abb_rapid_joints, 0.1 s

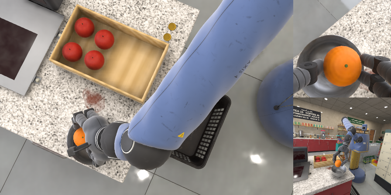R joints -16 129 -17 92 -49 11 -118, 634 -940 122, 16 -40 -90, -74 -66 17, 53, tips 0 -39 176, 15 38 178, -15 35 178. Torso joints 580. Camera 558 -786 965, -11 -5 -99, -41 91 0
MoveAbsJ [-15.8,129.4,-17.0,91.7,-48.7,10.6,-118.0], vmax, fine, tool0;
g_MoveTo 52.7;
Set_thumb [0.0,-38.7,176.4];
Set_index [15.2,37.5,178.3];
Set_middle [-15.2,35.4,177.7];
Set_torso [579.9];

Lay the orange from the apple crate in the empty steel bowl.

MoveAbsJ [-16.3,129.2,-16.5,91.5,-48.3,10.1,-117.9], vmax, fine, tool0;
g_MoveTo 38.1;
Set_thumb [0.0,-23.9,172.5];
Set_index [15.2,25.4,176.2];
Set_middle [-15.2,25.1,175.7];
